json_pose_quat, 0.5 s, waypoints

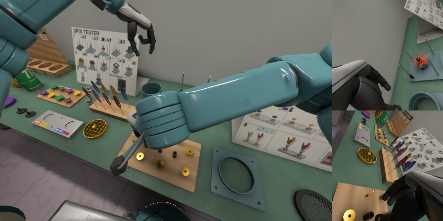R 368 127 97, 0 0 -100, 68 74 0, 30, tips 15 25 124, 21 69 125, 4 69 126. L 634 190 253, 0 0 -100, -59 81 0, 22, tips 15 -21 125, 15 -73 126, 7 -44 74. Base. Head 12 49. Camera 214 16 424, 64 13 -76, 21 -98 0
{"right": {"position": [0.368, 0.127, 0.097], "rotation": [0.002, 0.362, 0.932, 0.000], "gripper": 0.030, "thumb": [0.015, 0.025, 0.124], "index": [0.021, 0.069, 0.125], "middle": [0.004, 0.069, 0.126]}, "left": {"position": [0.634, 0.190, 0.253], "rotation": [0.002, -0.312, 0.950, 0.002], "gripper": 0.022, "thumb": [0.015, -0.021, 0.125], "index": [0.015, -0.073, 0.126], "middle": [0.007, -0.044, 0.074]}, "base": [0.000, 0.000, 0.000], "head": [0.206, 0.858]}

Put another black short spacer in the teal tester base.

{"right": {"position": [0.368, 0.127, 0.037]}, "left": {"gripper": 0.023, "index": [0.015, -0.073, 0.125]}}
